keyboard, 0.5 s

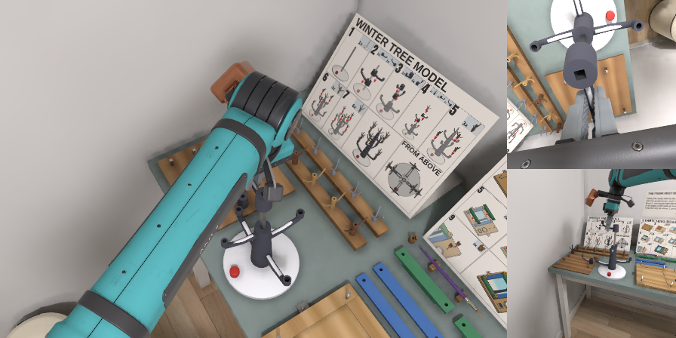R -2 663 448, -8 99 15, -88 0 -48, 9. Base. Camera 925, 0 81 58, 100 0 0

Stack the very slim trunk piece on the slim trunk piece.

> d1 f30 s1 k1 x9
